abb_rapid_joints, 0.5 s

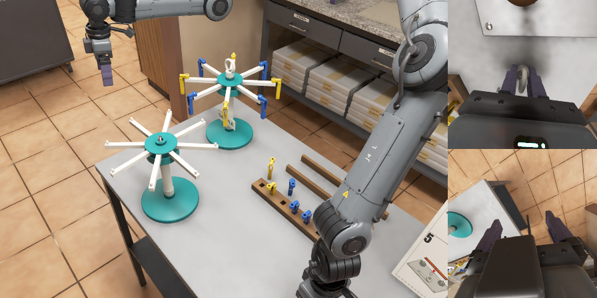R joints 29 -2 -3 74 -1 -98 5, 608 -210 1024, 9 0 -100, 0 -100 0, 94. L joints 56 60 -121 59 -28 12 17, 337 597 816, 0 0 -100, 99 11 0, 25. Torso joints 698. Base. Camera 643 820 1594, -28 -68 -68, -92 39 0
T_ROB_R: MoveAbsJ [28.8,-1.5,-3.5,74.5,-1.2,-97.9,4.9], vmax, fine, tool0;
T_ROB_R: g_MoveTo 94.0;
T_ROB_L: MoveAbsJ [55.9,60.5,-121.1,59.0,-27.6,11.6,17.3], vmax, fine, tool0;
T_ROB_L: g_MoveTo 24.9;
Set_torso [697.9];
Set_base [0.0,0.0,0.0];

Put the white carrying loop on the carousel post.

T_ROB_R: MoveAbsJ [28.8,-1.5,-3.5,74.4,-1.2,-97.8,4.9], vmax, fine, tool0;
T_ROB_L: MoveAbsJ [67.5,68.6,-124.2,72.5,-34.3,6.4,18.1], vmax, fine, tool0;
T_ROB_L: g_MoveTo 0.2;
